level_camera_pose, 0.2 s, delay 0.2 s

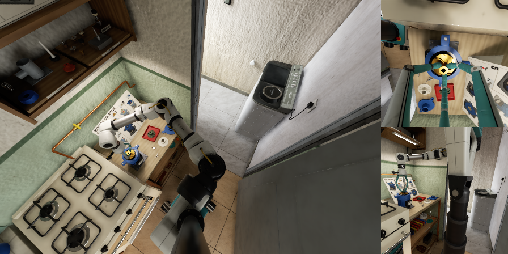R -451 1018 307, -1 100 4, -56 -4 83, 18, tips 0 -16 199, 10 6 199, -16 9 199. Base. Camera 1990, 0 89 46, 100 0 0
R387754327499600504444496583018t500500500i500500500m500500500 B500500500

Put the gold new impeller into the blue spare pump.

R388757327498600505444495582003t499514496i484494494m522484489
